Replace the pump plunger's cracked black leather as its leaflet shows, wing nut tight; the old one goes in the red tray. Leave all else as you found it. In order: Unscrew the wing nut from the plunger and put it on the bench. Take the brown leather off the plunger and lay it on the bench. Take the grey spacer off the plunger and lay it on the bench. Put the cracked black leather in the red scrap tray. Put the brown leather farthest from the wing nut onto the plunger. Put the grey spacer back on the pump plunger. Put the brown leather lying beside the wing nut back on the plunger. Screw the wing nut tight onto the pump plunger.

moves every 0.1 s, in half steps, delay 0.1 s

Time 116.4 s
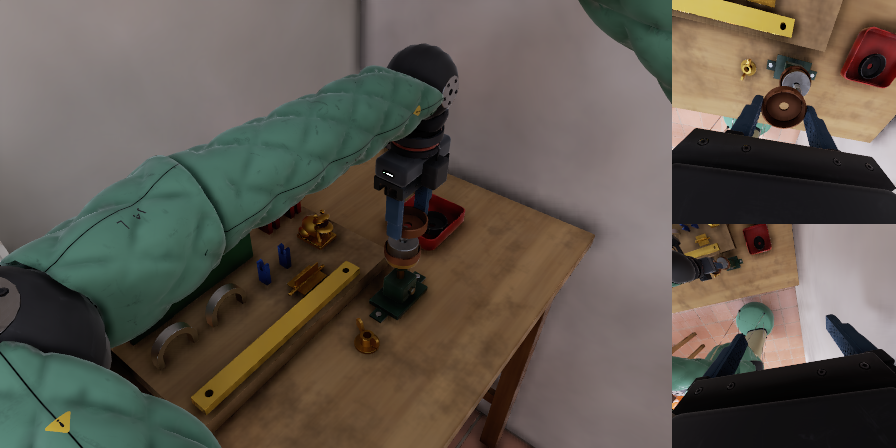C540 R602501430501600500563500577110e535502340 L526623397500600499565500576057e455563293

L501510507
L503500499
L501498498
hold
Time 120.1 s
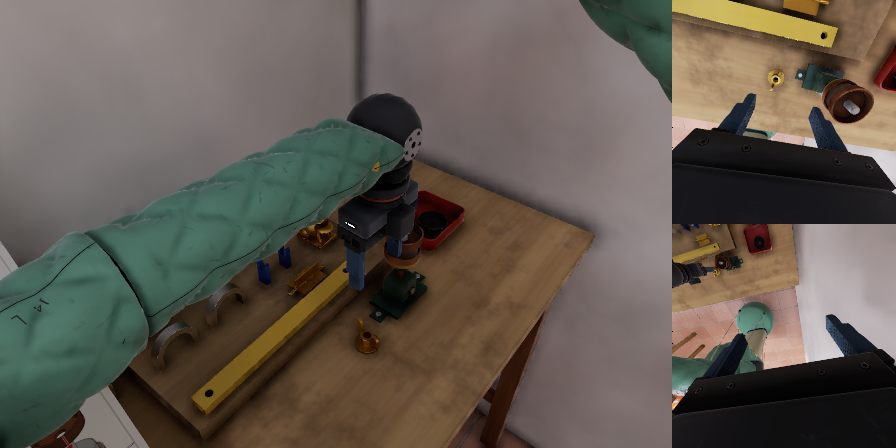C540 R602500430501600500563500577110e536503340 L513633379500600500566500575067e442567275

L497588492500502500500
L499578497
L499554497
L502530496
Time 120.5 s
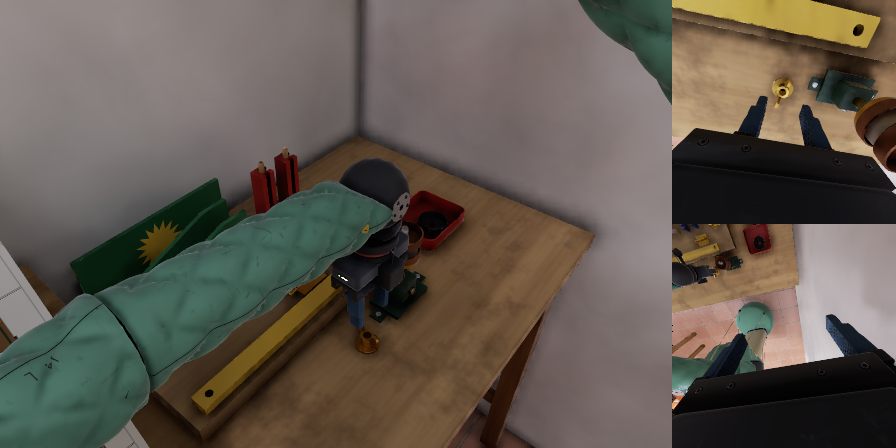C540 R602501430500600500563500577110e536503340 L512654376500600500567500574046e441580274

L502514496
L500504496
L499500497
hold
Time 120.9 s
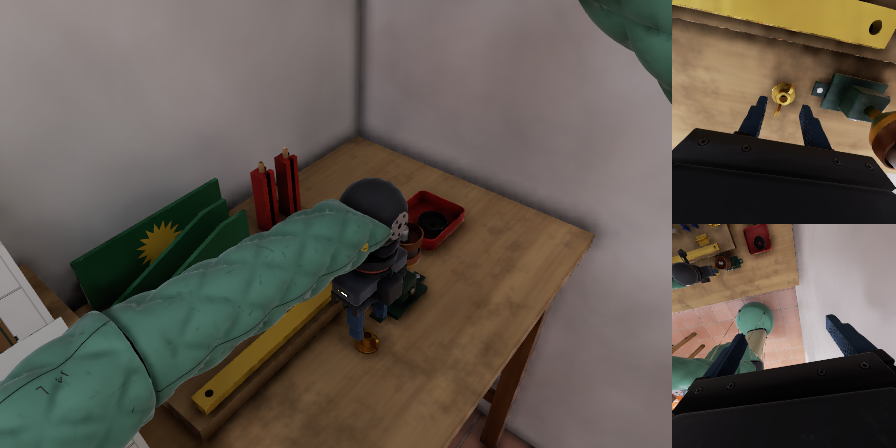C540 R602500430500600500563500577110e536503340 L512657376500600500567500574046e441581274

L501498498
hold
L502500496
L502516496
L501534498
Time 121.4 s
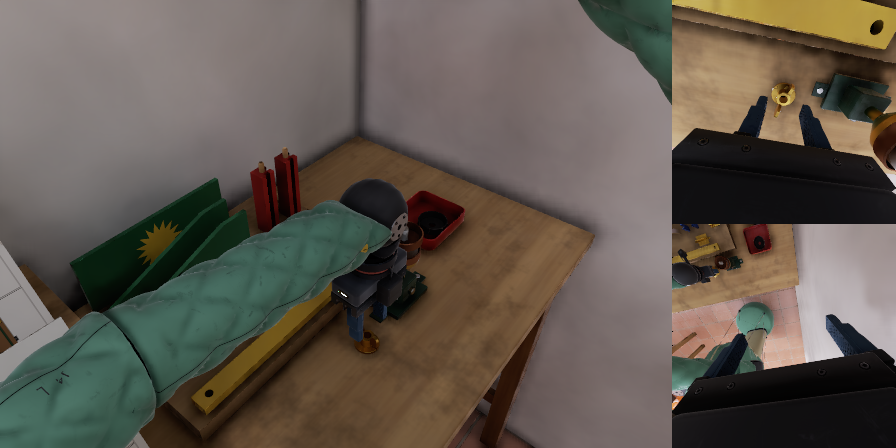C540 R602500430501600500563500577110e536503340 L512657376500600500567500574046e441581274

L500536500
L500526500500500500460
L501514498500500500460
L502504496502500501462
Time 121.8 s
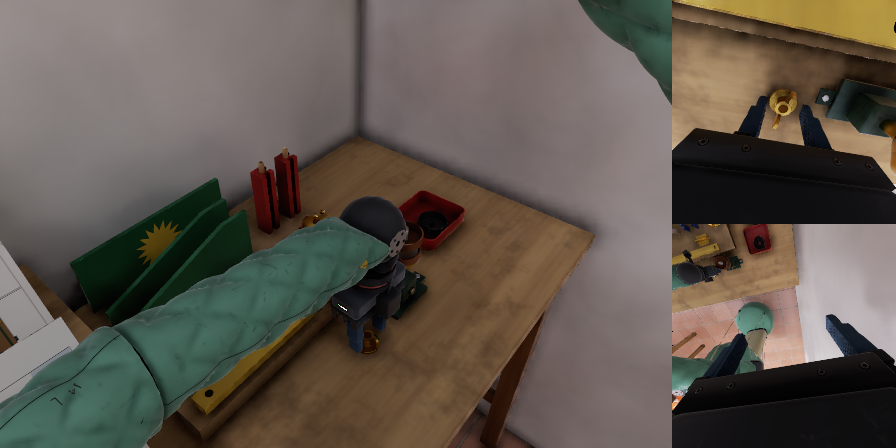C540 R602501430501600500563500577110e536503340 L512665376500600500567500574038e441585274

hold
L501498498500500500500
hold
L501498498
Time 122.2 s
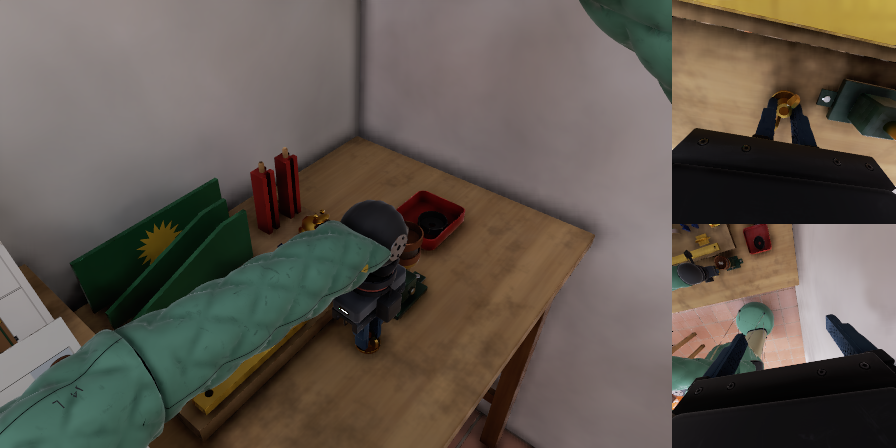C540 R602500430500600500563500577110e536503340 L512666376500600500567500574020e441586274

hold
hold
L502472496500496500500
L502442496500490500500
L501412498500486500500e499454497
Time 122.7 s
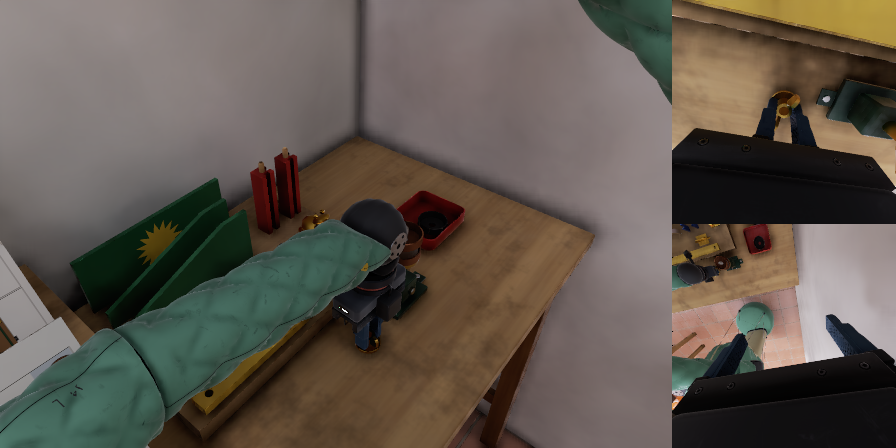C540 R602501430501600500563500577110e536503340 L512664376500600500566500575020e441585274

L503394499500484500500
L503386499500482500500
L504388500500482500500
L508392511500482500500
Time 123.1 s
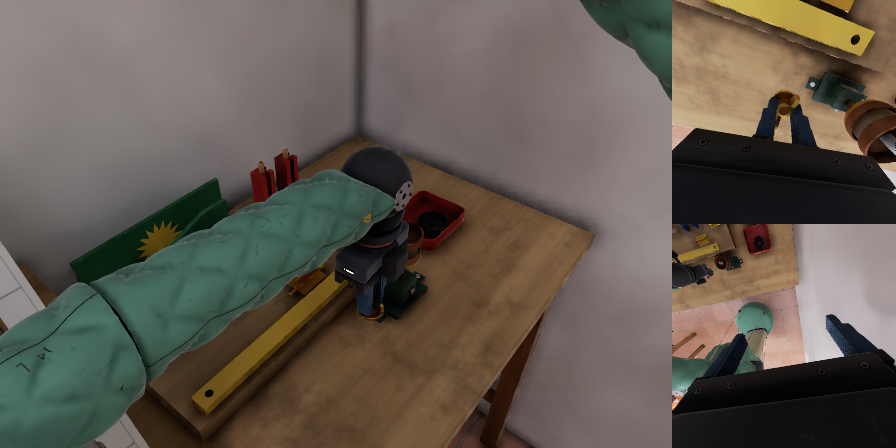C540 R602500430500600500563500577110e535502340 L512643376500600500557500582020e441573273

L516402526500482500500
L531426553500482500500
L546456576500482500500e550480573
L551484583500484500500
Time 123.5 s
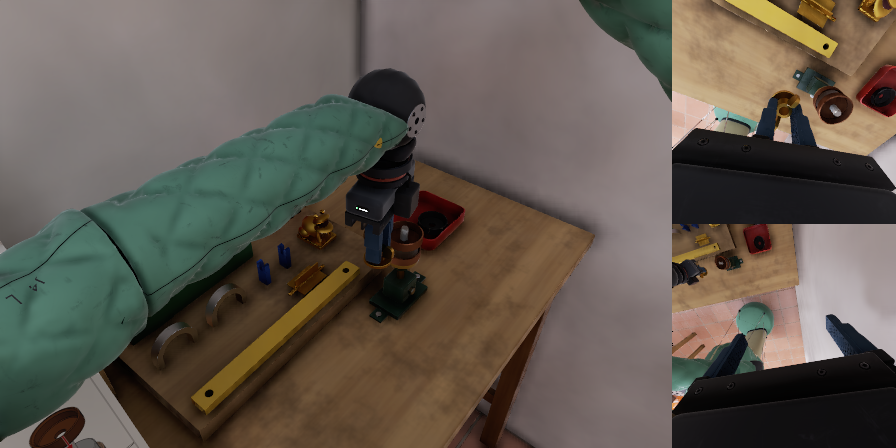C540 R602500430501600500563500577110e535502340 L516623383500600500545500589020e445562279

L548502577502488501500
L532512551502494501500
L517516524
L503512506
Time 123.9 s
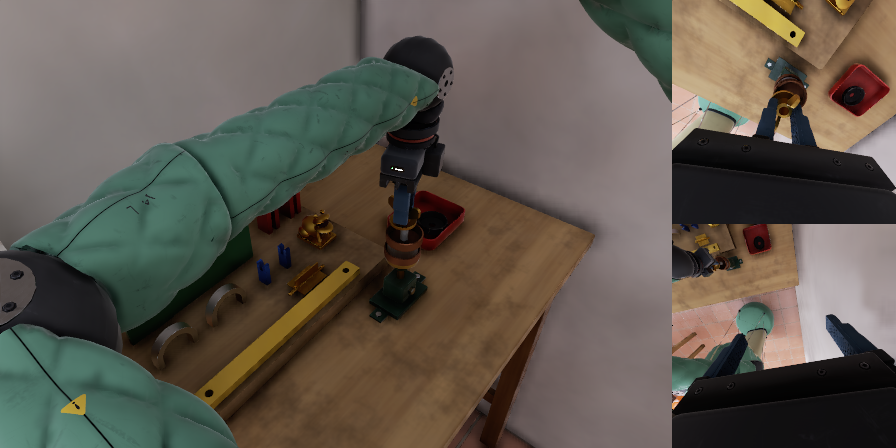C540 R602501431500600500563500577110e535503340 L525622399500600499536501593020e456561294

L503504499
hold
hold
hold
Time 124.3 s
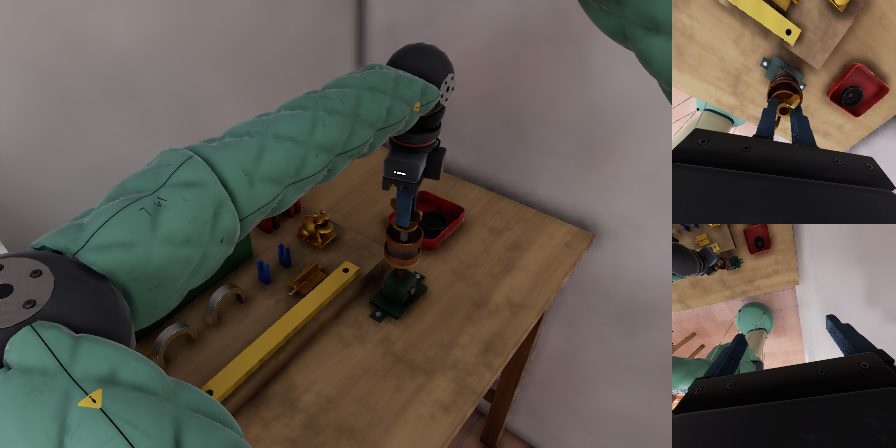C540 R601500430501600500563500577110e535503340 L526624401500600500536500593020e457563295

hold
L497500496
L496504498
L498512499
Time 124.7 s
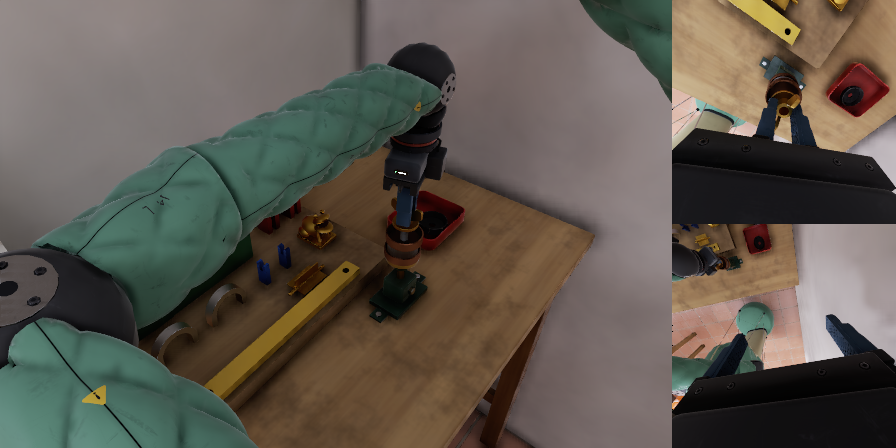C540 R602501430500600500563500577110e536503340 L526625401500600500537500593020e457563295

L503514499
L503508499
hold
hold
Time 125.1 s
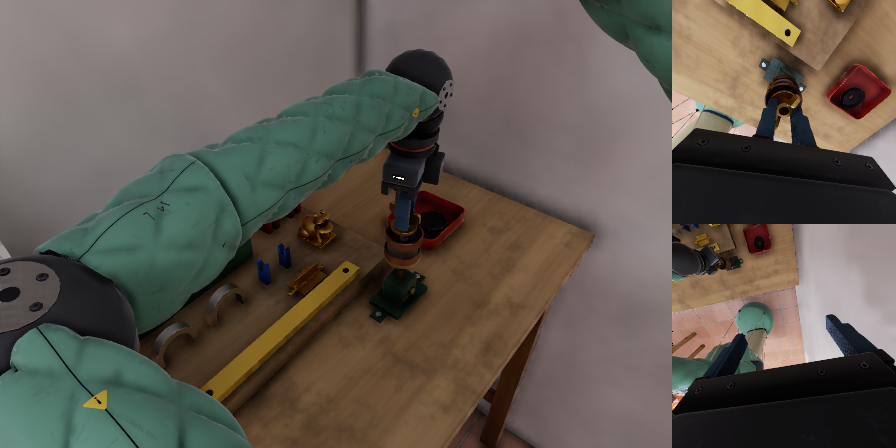C540 R602500430500600500563500577110e535503340 L526627401500600500537500593020e457564295

hold
L502496496
L500486496
L499484497
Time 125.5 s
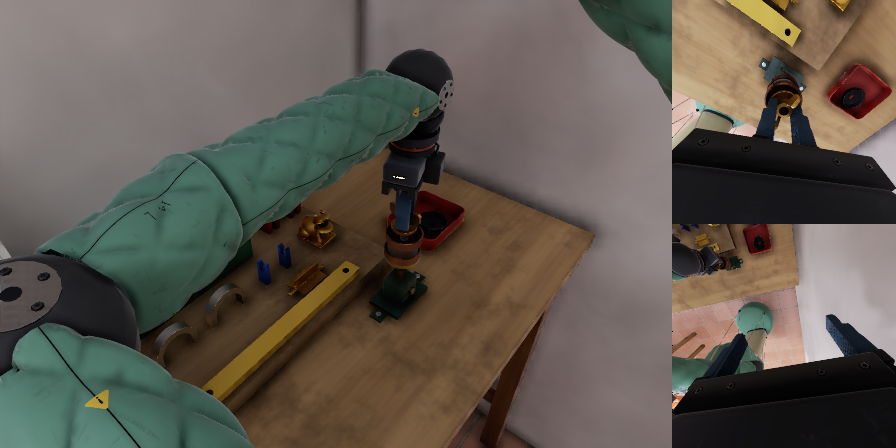C540 R602501430501600500563500577110e536503340 L526626401500600500537500593020e457564295

hold
hold
hold
hold
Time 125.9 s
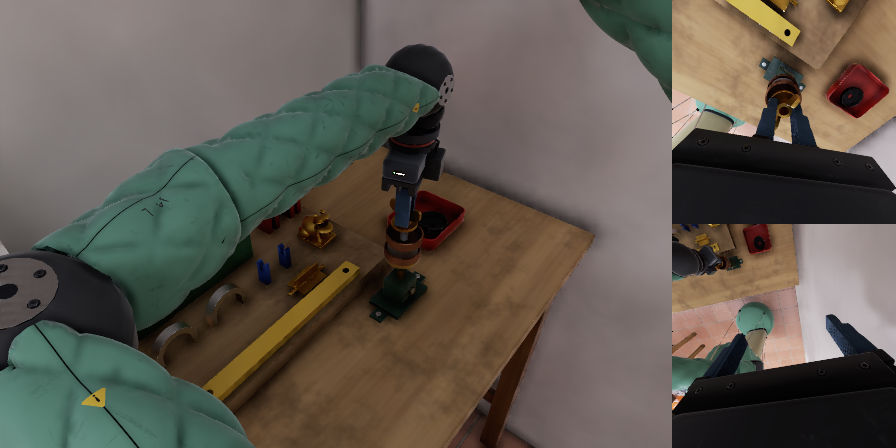C540 R602500430500600500563500577110e536503340 L526625401500600500537500593020e457563295

hold
L502500496
L502504496
L502510496
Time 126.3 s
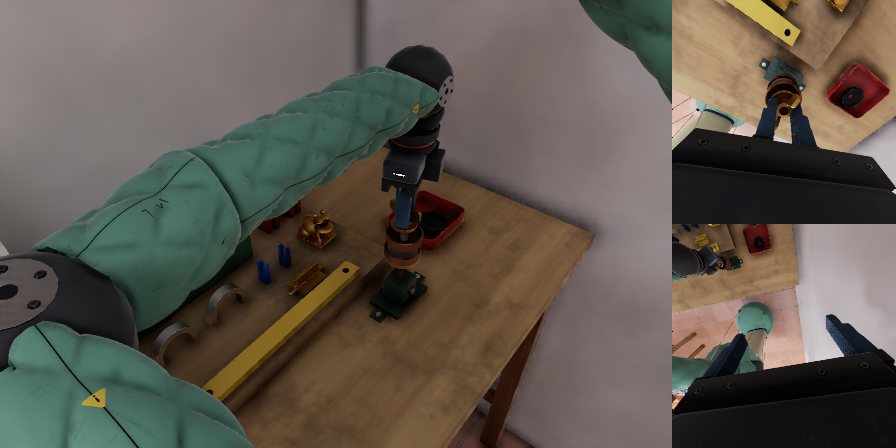C540 R602501430500600500563500577110e536503340 L526626401500600500537500593020e457564295

L499512497
L499508497
hold
hold
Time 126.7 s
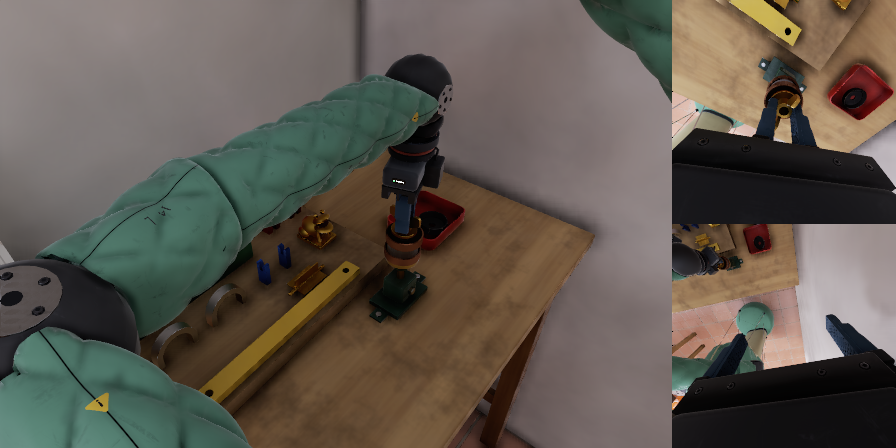C540 R602500430500600500563500577110e536503340 L526628401500600500537500593020e457565295

hold
L499506497
L501514498
L501510498
hold
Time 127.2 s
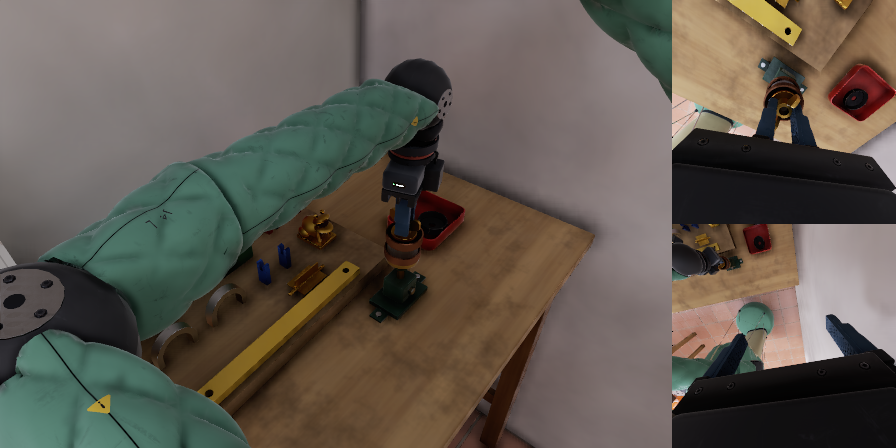C540 R602500430500600500563500577110e536503340 L526630401500600500537500593020e457566296

hold
L498498499502544501500
L498498499502590501500
L498498499500608500500e499518502
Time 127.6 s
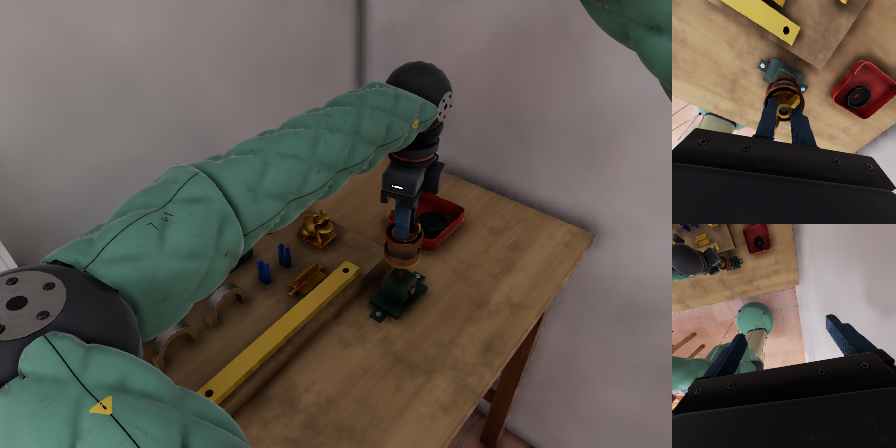C540 R602500430500600500563500577110e535503340 L526630401500600500548500588020e457567296

L498498499500600500540
L500498500502560501540
L500498500502522501540
L501498498500504500536
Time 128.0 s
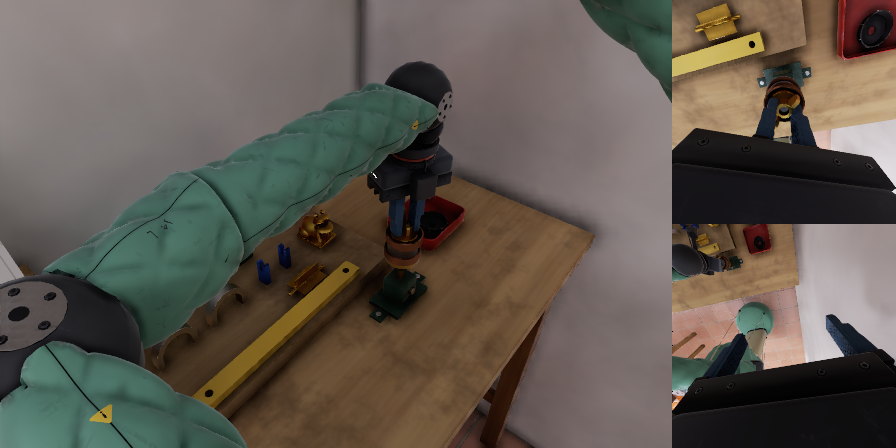C540 R602500430500600500563500577110e536503340 L526631401499600500593500538039e456569296

hold
hold
hold
hold
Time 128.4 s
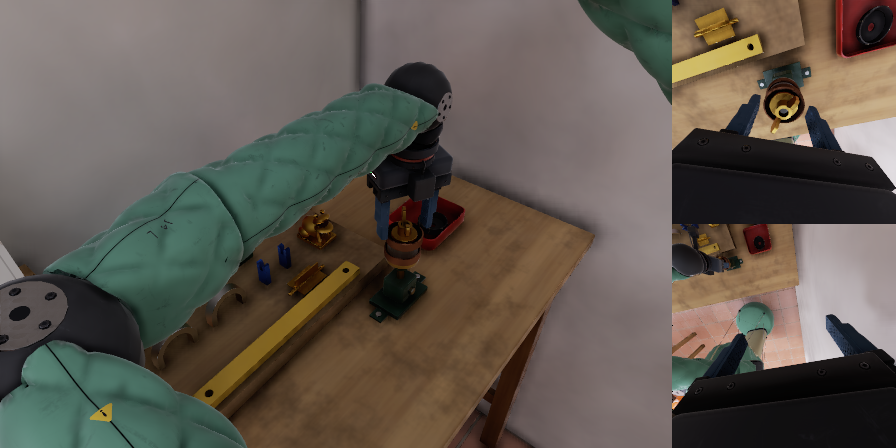C540 R602501430500600500563500577110e536503340 L527631401500600500593500537064e456569296

L501494498
L512480502
L525468509
L518474518
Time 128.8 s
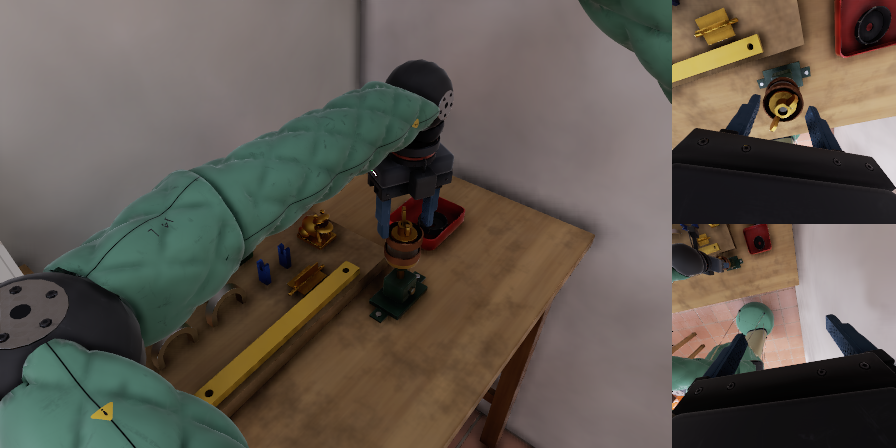C540 R602500430501600500563500577110e536503340 L528628402500600500593500537064e458567298

L503490524
L504500531
L514500534
L532498526
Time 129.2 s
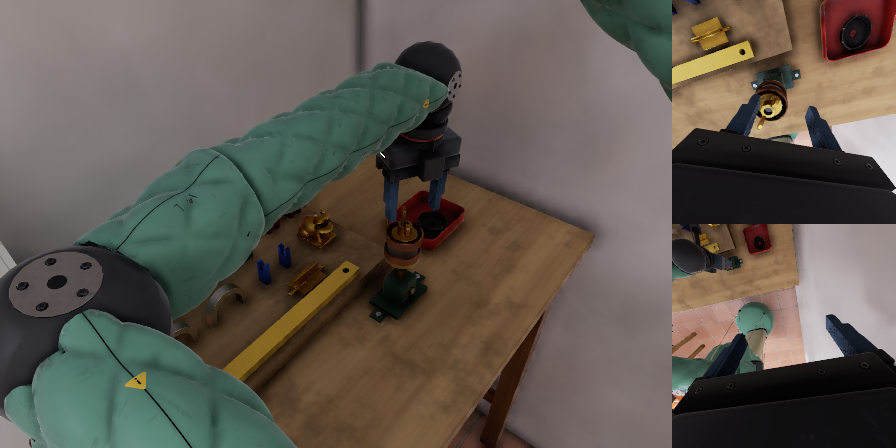C540 R602500430500600500563500577110e536503340 L531627408500600500593500537064e463567303

L549498510
L549496485502498501500
L543496462
L524496442501498498500
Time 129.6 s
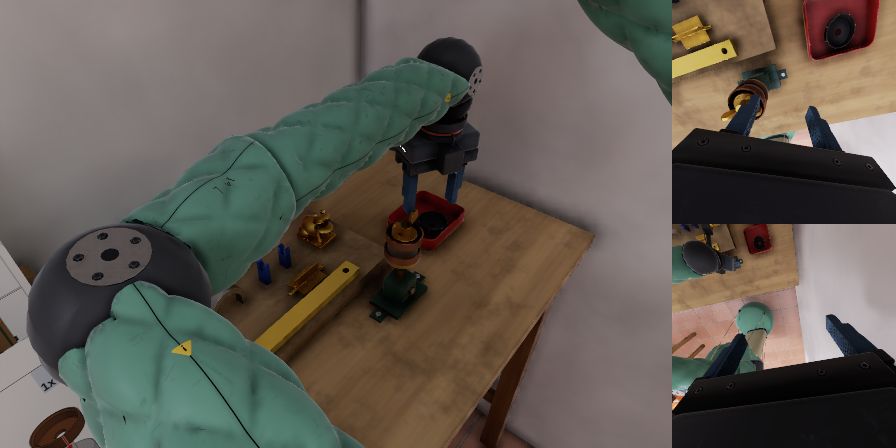C540 R602501430500600500563500577110e535503340 L538627410499600500593501538064e466567306

L503498434
L476496447
L456496468
L447498493
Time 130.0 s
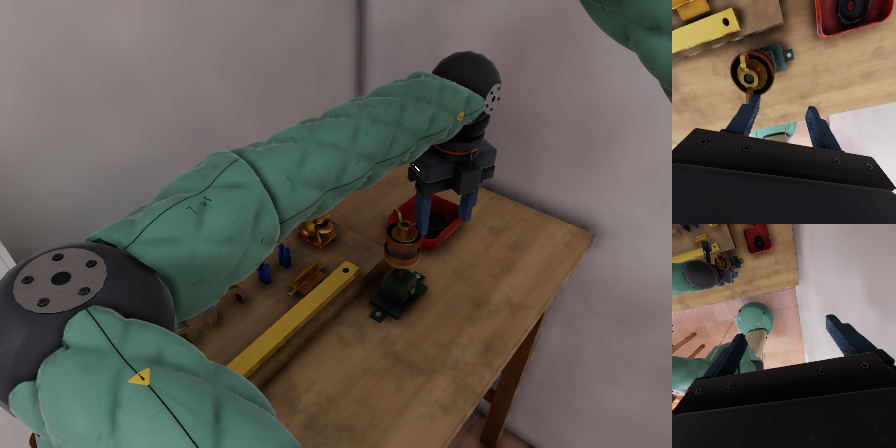C540 R602500430500600500563500577110e535503340 L538627398500600501592500538064e458567298

L450498519
L463498541499498502500
L478496554e525502529
L505496555
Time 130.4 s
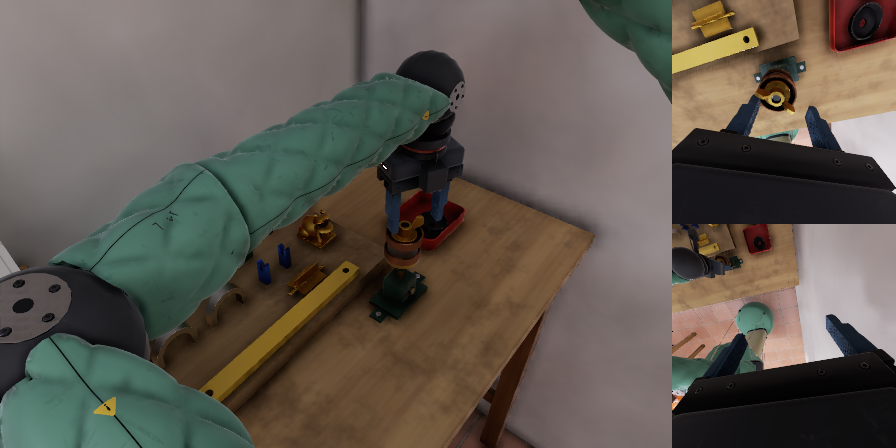C540 R602500430501600500563500577110e536503340 L529627402500600500592500539064e458568298

L529496544
L547498522
L554496497
L550496470501498498500
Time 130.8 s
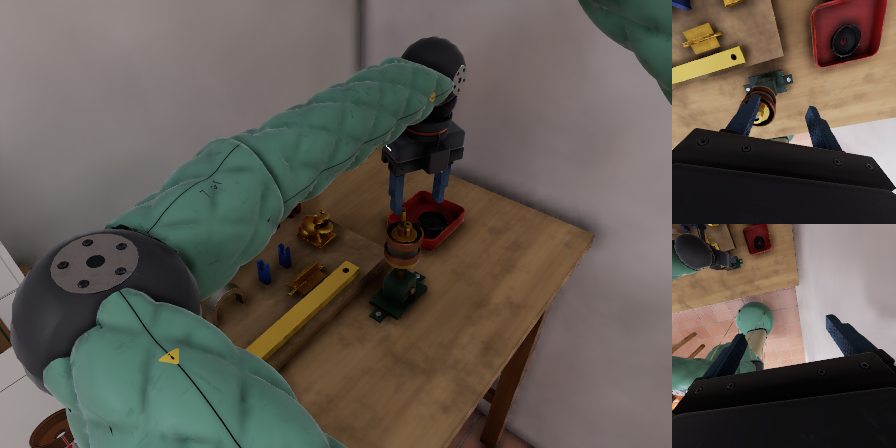C540 R602501430500600500563500577110e536503340 L534627412499600500592501539064e465567305

L538498450
L514500439
L493498440
L470496457500498500500
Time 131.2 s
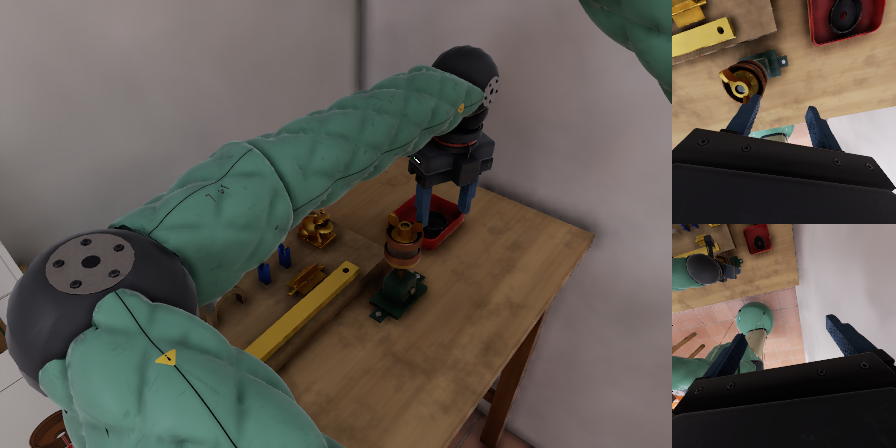C540 R602500430500600500563500577110e535503340 L541627401500600500592500540064e461566301

L455498479
L450498505
L451498529
L469500547
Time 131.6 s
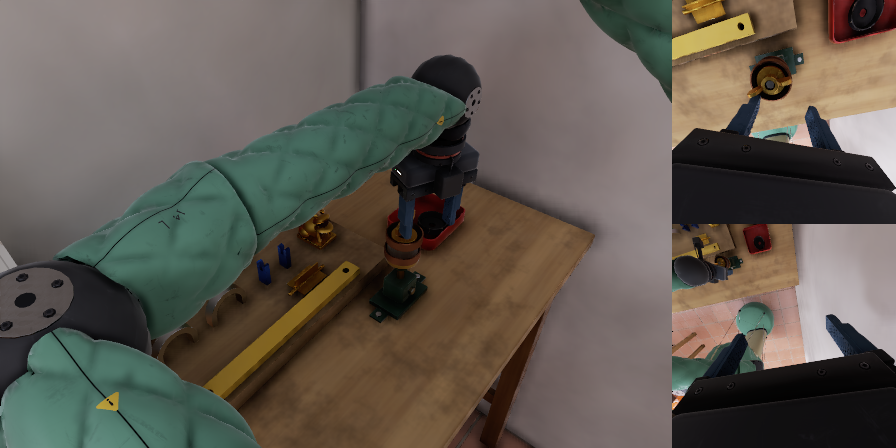C540 R602500430500600500563500577110e536503340 L533627398500600500591500540064e458567297

L487500554500498500500
L515498549
L537498537
L552496514
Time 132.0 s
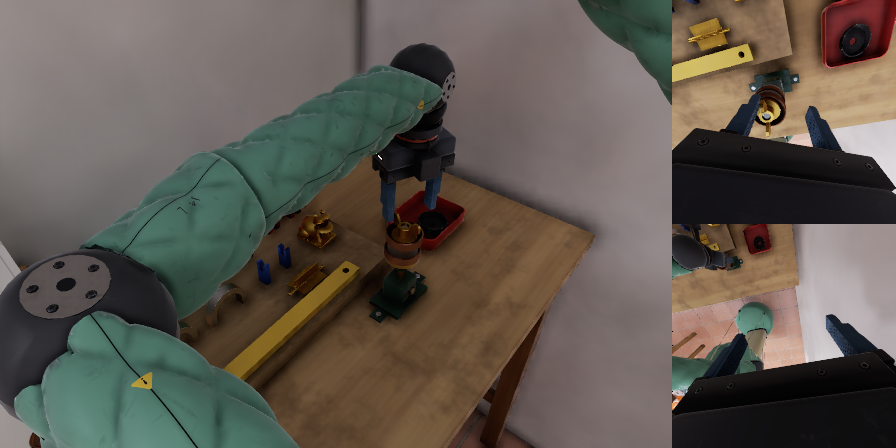C540 R602501430501600500563500577110e536503340 L530628410501600499591500541064e462568302

L554494488502500501500
L547494462502498501500
L529496445
L505496439e472500472
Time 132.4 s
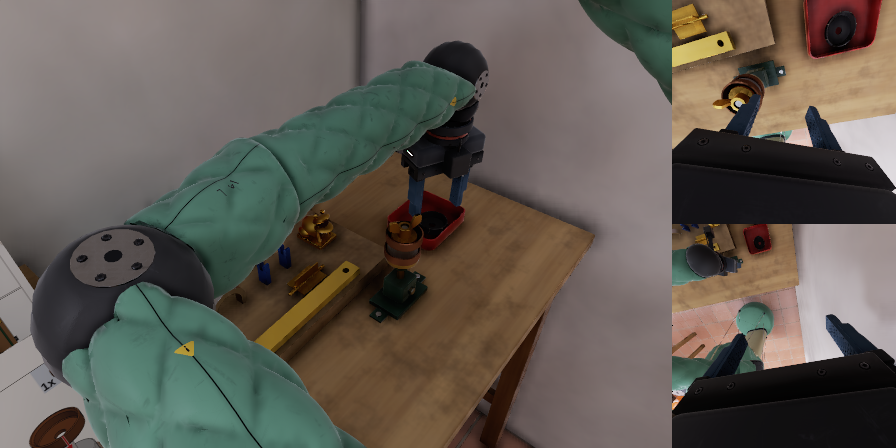C540 R602501430500600500563500577110e535503340 L541628407499600500591501542064e465567305

L481498445
L460498465
L447498486
L448498513
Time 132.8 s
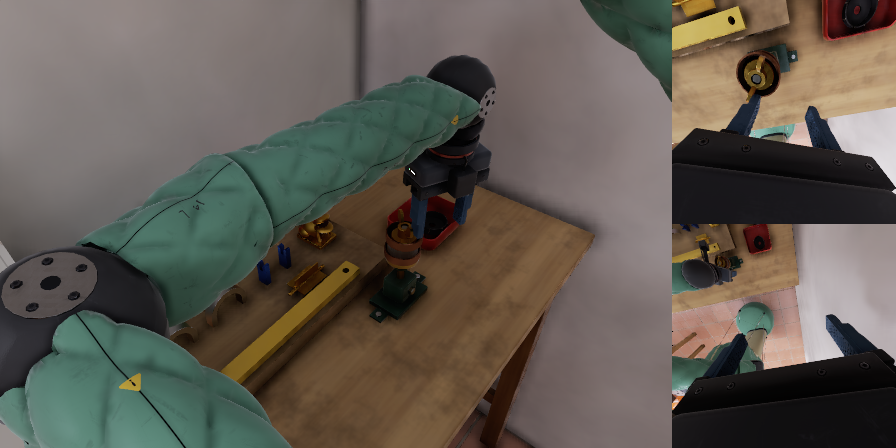C540 R602500430500600500563500577110e535503340 L537628398500600501591500542063e459566299

L456498536500498500500
L478498551
L503498556
L526496545
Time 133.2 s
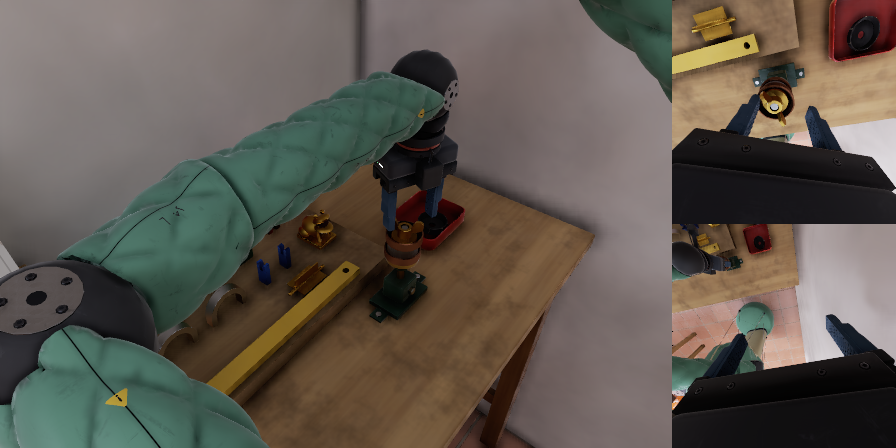C540 R602500430501600500563500577110e536503340 L529628405500600500590500543064e459568299

L541496526502498501500
L551496497
L552498473
L539496452500500500500
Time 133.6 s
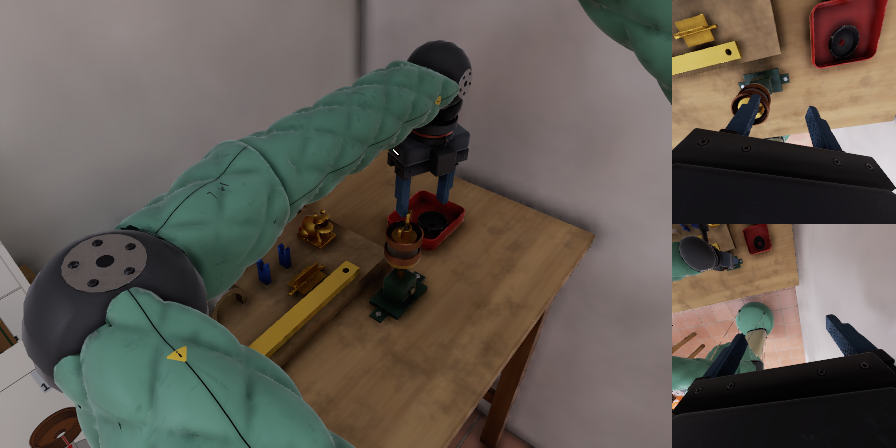C540 R602501430500600500563500577110e535503340 L536628411500600500590500544064e466568306

L521496439
L494496443
L470498455
L455498479500498500500
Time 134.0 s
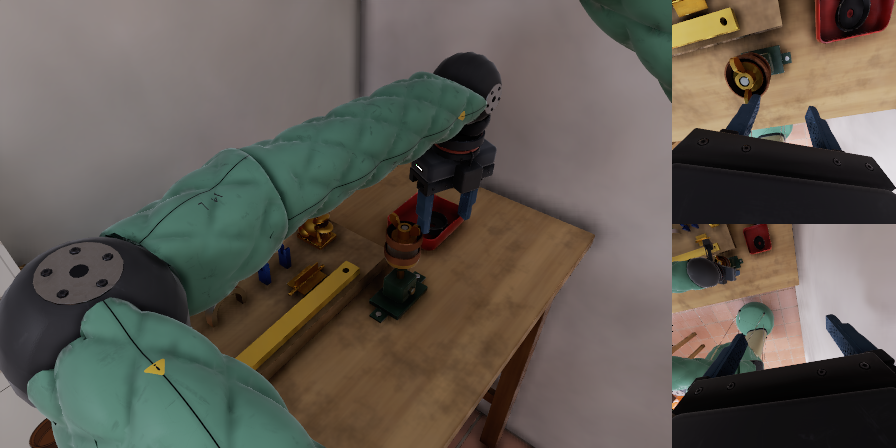C540 R602500430500600500563500577110e535503340 L541628401499600500590500543064e462567301

L452500504e487506486
L462500521
L472498524
L475498509
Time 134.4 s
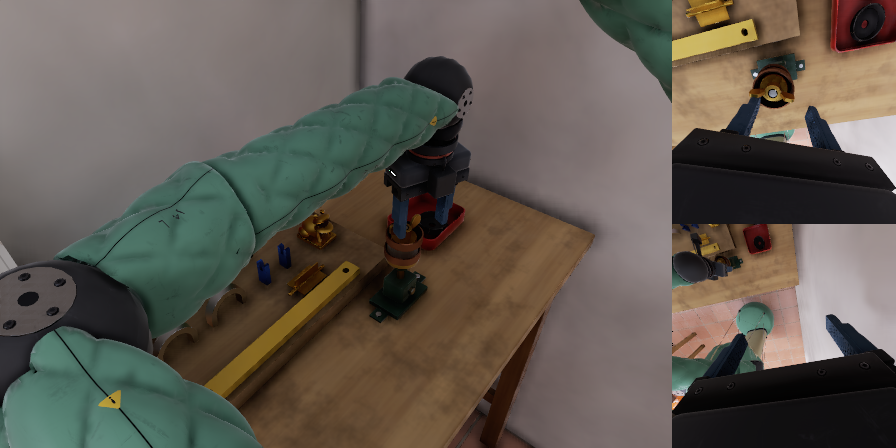C540 R602500430501600500563500577110e536503340 L532628400500600500590500544064e458567297

L474500493
L483508489
L495512493500500500500
L502508496
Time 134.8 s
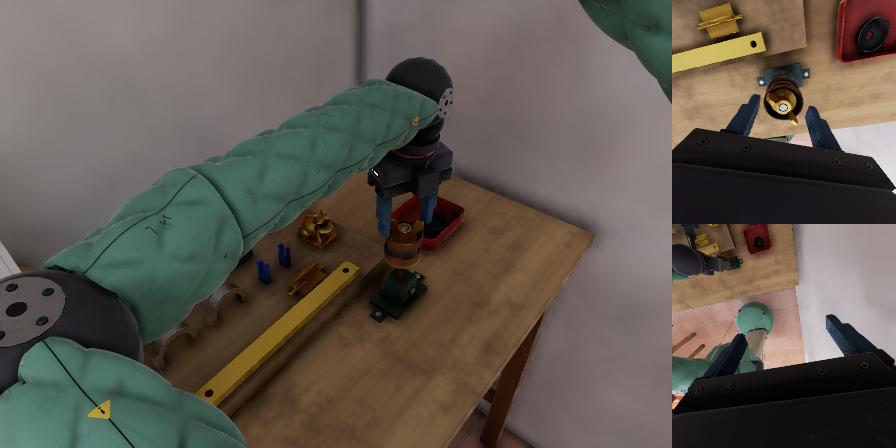C540 R601500430501600500563500577110e535503340 L526630401500600500590500544064e456569296

L503502499500500500460
L501498498500500500460
L502496496500500500460
L500496496500500500460
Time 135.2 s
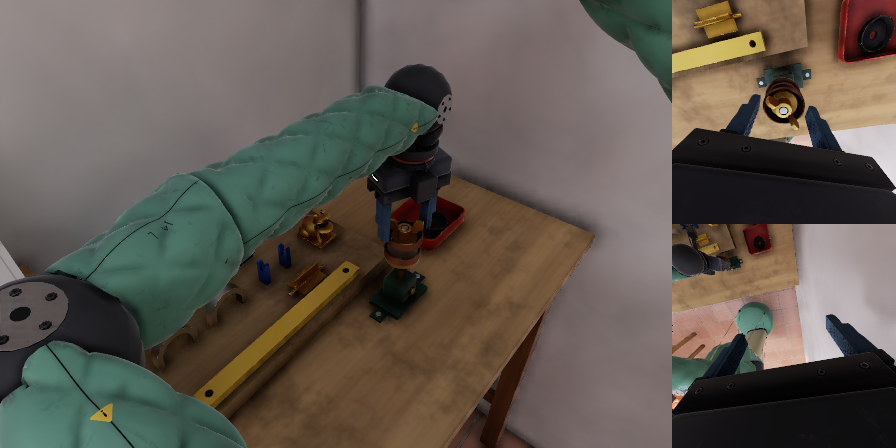C540 R602501430500600500563500577110e536502340 L526631401500600500590500544063e456569296

L499498497500500500460
hold
hold
hold
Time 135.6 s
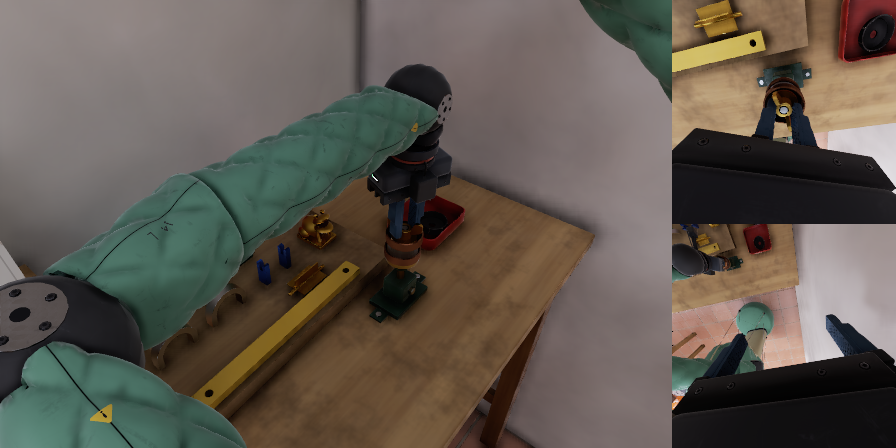C540 R602500430500600500563500577110e535503340 L527631401500600500590500544021e456569296

L499496497502544501500
L499498497502590501500
L499496497500604500500
L499496497500604500500
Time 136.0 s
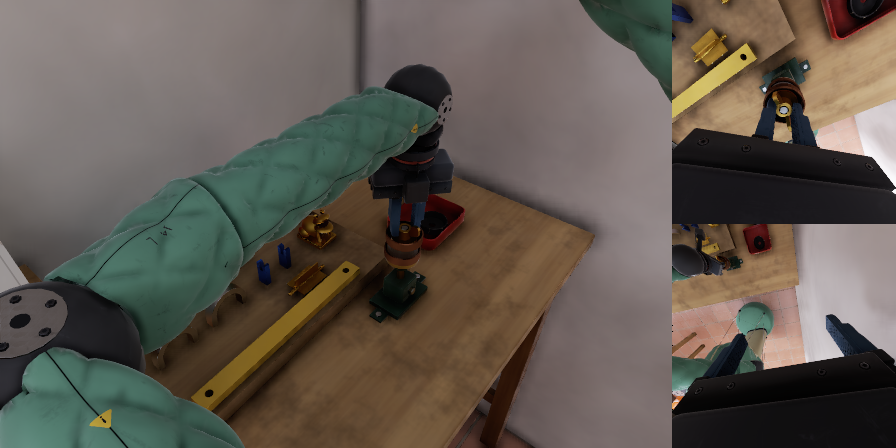C540 R602501430500600500563500577110e535503340 L527631401500600500600500502021e456570296

L499496497500568500500
L499496497500532500500
hold
hold
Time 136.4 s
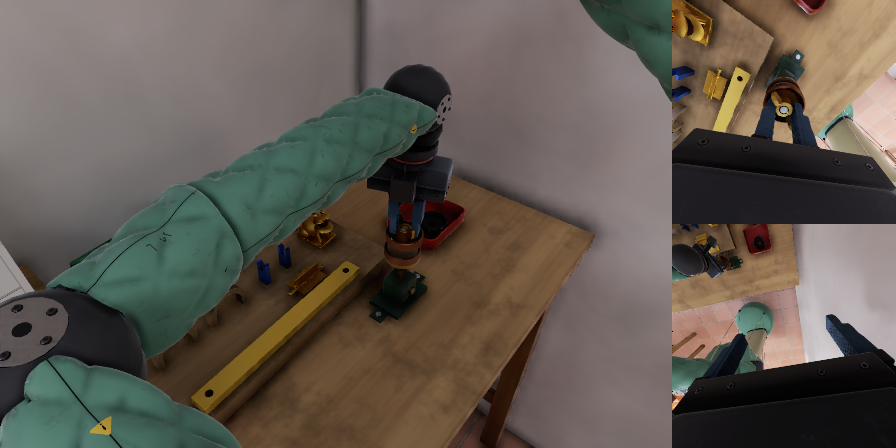C540 R602500430500600500563500577110e535503340 L527631400500600500594500465022e456572296

L499496497500502500539
L499492497500494500500
L499476497
L499456497502500501500
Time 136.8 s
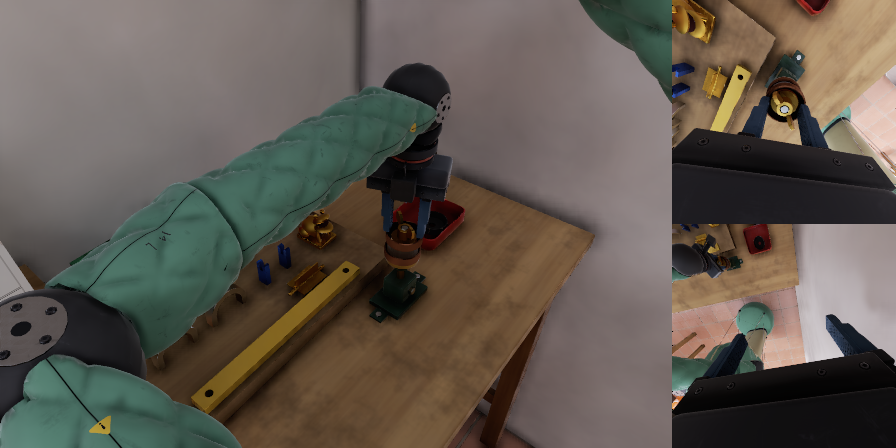C540 R602501430501600500563500577110e535503340 L527630400500600500595500469051e456572296

L499432493e502468496
L497416485e498460490
L487412468
L480424451498500499527
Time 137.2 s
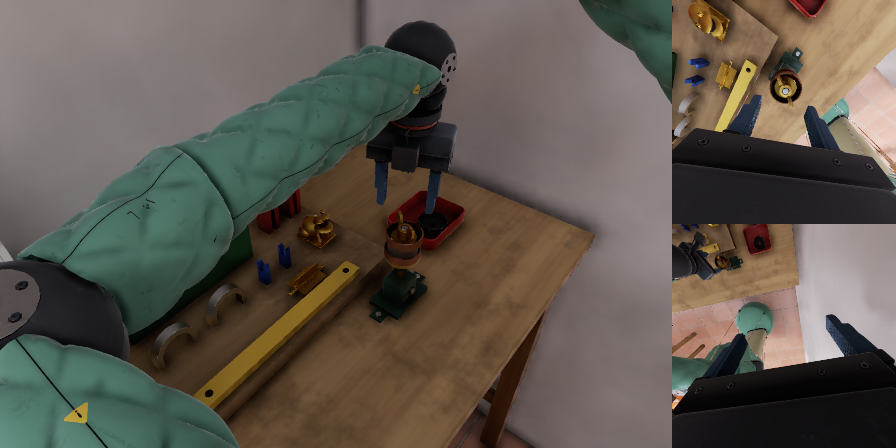C540 R602500430500600500563500577110e535502340 L526615398500600501595501468061e456564294

L477438440
L480452440
L487464452500500500500
L492476469
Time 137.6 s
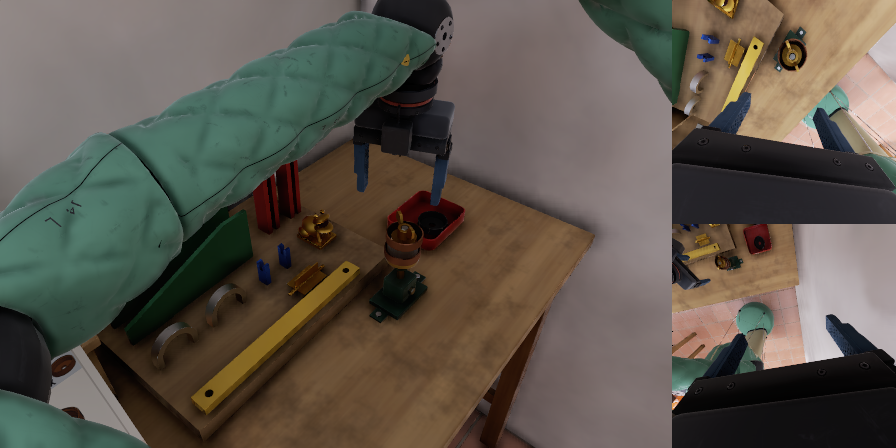C540 R601500430501600500563500577110e535503340 L521603386500600500595500468088e450557284

hold
L500494496
hold
hold
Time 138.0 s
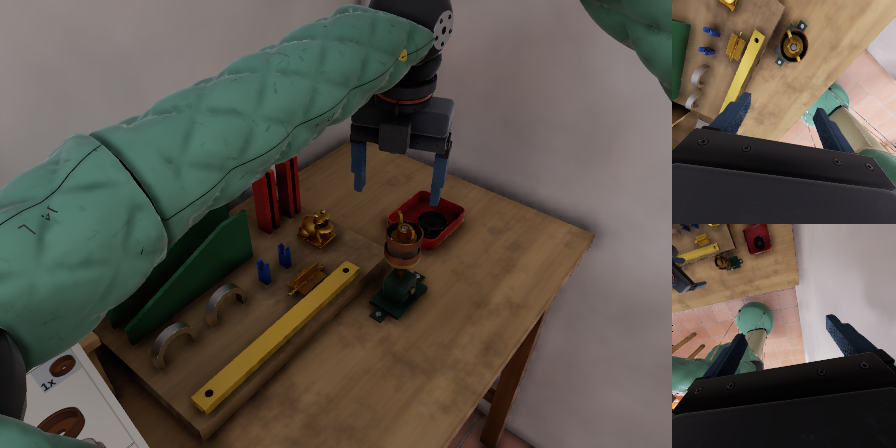C540 R602501430500600500563500577110e536502340 L520601384500600500595500468088e448556281

L500498496
hold
hold
hold
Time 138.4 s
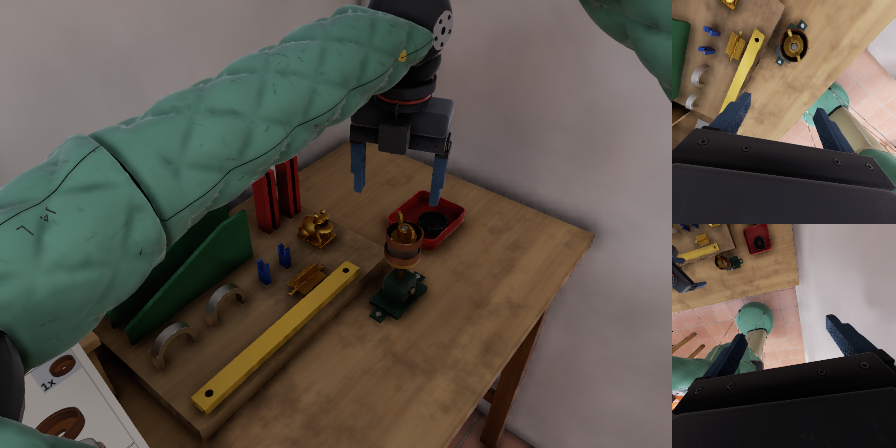C540 R602500430500600500563500577110e535502340 L520601384500600500595500468088e448556281

hold
hold
hold
hold
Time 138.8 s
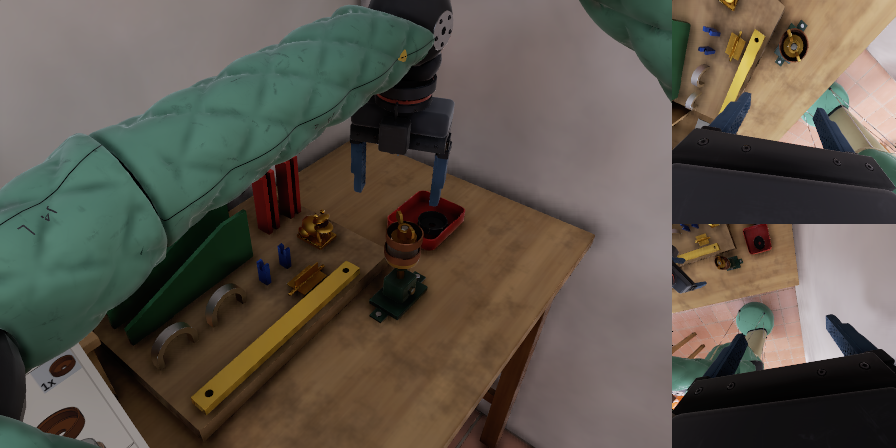C540 R602501430500600500563500577110e536502340 L520601384500600500595500468088e448556281

hold
hold
hold
hold
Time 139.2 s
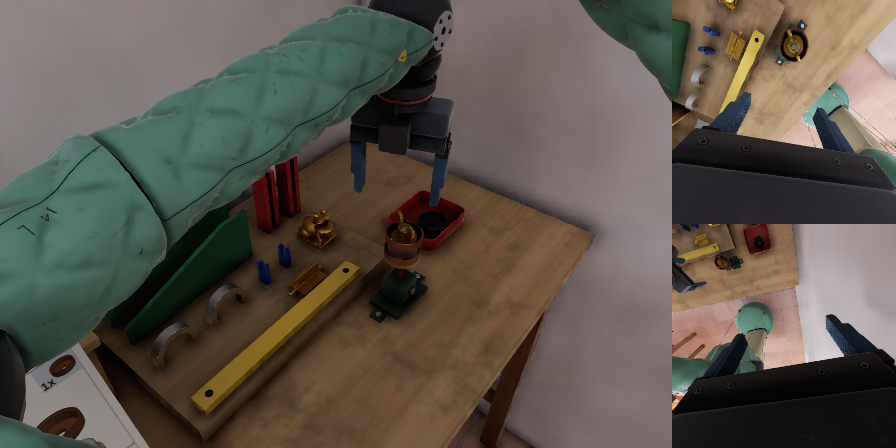C540 R602500430500600500563500577110e536502340 L520601384500600500595500468088e448556281

done
